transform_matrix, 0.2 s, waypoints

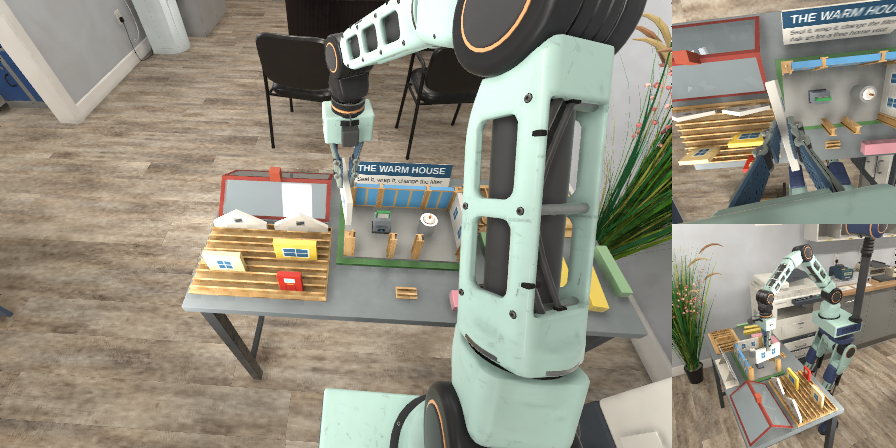R 551 160 210, 0 0 -100, 18 -98 0, 13. Base. Camera -4 141 729, 63 5 -78, 7 -100 0
matrix: 0.983 0.181 0.002 0.551 0.181 -0.983 0.002 0.160 0.003 -0.002 -1.000 0.210; gripper: 0.013
base: 0.000 0.000 0.000

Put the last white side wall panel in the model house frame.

matrix: 0.999 0.042 0.003 0.564 0.042 -0.999 0.002 0.149 0.003 -0.002 -1.000 0.201; gripper: 0.007
